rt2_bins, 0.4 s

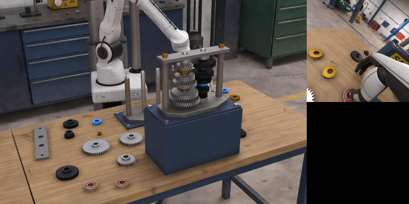R 437 410 857, 1 0 -100, 90 43 1, 63, tips 21 25 177, 34 109 178, 9 109 178, -14 57 94, -30 56 85. Base. Camera 2159 -73 1676, -90 13 -43, 16 99 -2

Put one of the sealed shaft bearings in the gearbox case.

0 102 111 122 128 128 119 137 128 128 128 128 128 128 128 128 128 128 128 128 128 128 128 128 128 128
